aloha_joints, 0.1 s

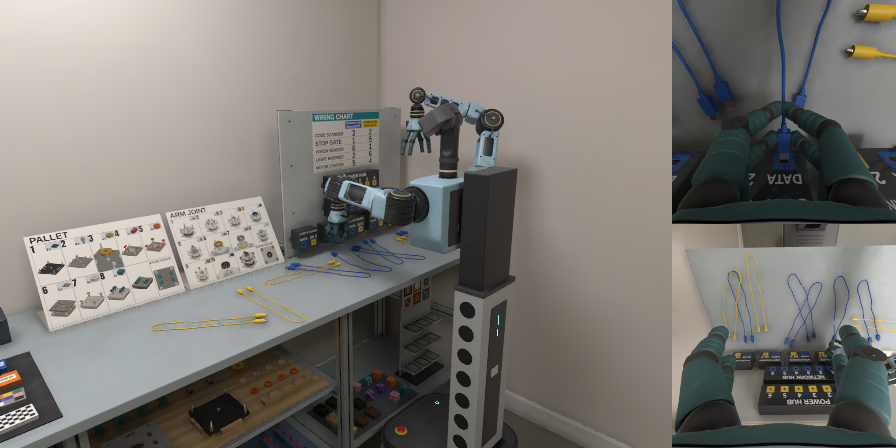R joints -5 147 42 90 -29 107 126, 352 -215 447, 0 0 -100, 0 100 0, 112, tips 19 -66 131, 19 66 131, -19 66 131, -19 -66 131. L joints 99 4 -113 55 109 -77 -45, 575 33 70, 1 0 -100, 2 100 0, 0, tips 19 2 131, 19 -7 133, -19 -13 131, -19 13 131. Torso joints 680. Base. Camera -796 1302 626, 71 -65 -25, -68 -73 -2
[1.719, 0.076, -1.965, 0.956, 1.904, -1.343, -0.777, 0.00, 0.019, 0.002, 0.131, 0.019, -0.007, 0.133, -0.019, -0.013, 0.131, -0.019, 0.013, 0.131, -0.087, 2.558, 0.737, 1.579, -0.509, 1.870, 2.207, 1.00, 0.019, -0.066, 0.131, 0.019, 0.066, 0.131, -0.019, 0.066, 0.131, -0.019, -0.066, 0.131, 0.680, 0.000, 0.000, 0.000]

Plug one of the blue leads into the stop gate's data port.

[1.718, 0.073, -1.965, 0.948, 1.904, -1.344, -0.781, 0.00, 0.019, -0.026, 0.112, 0.019, 0.034, 0.099, -0.019, 0.026, 0.104, -0.019, -0.025, 0.104, -0.088, 2.558, 0.737, 1.579, -0.509, 1.870, 2.206, 1.00, 0.019, -0.066, 0.131, 0.019, 0.066, 0.131, -0.019, 0.066, 0.131, -0.019, -0.066, 0.131, 0.680, 0.000, 0.000, 0.000]
